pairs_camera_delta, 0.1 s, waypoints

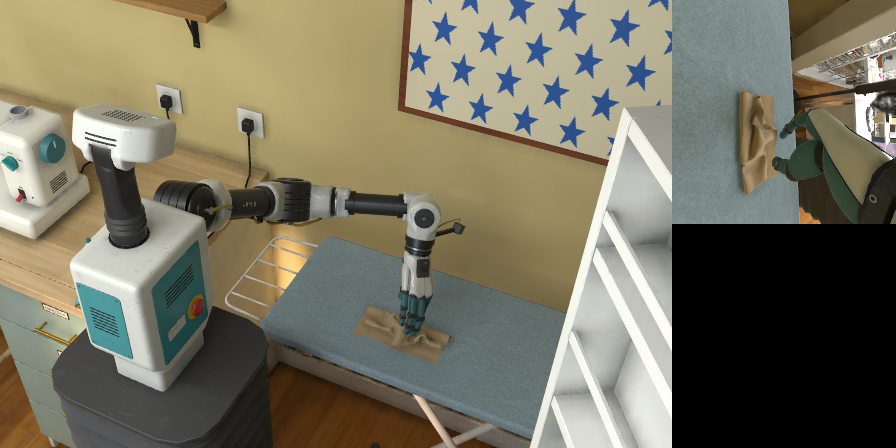R 158 177 1893, -39 57 72, 28 82 -50, 57, tips 15 32 125, 21 79 125, 4 128 120, -14 125 114, -32 114 95. Camera 1490, 1 -76 -65

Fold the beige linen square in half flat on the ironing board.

position x=-9 y=-1 z=+8 rotation rx=-5.4 ry=+11.6 rz=+8.6 grip=+1 index index_x=+0 index_y=+0 index_z=+0 middle middle_x=+0 middle_y=+0 middle_z=+0 ring ring_x=+0 ring_y=+0 ring_z=+0 little little_x=+1 little_y=-1 little_z=+1
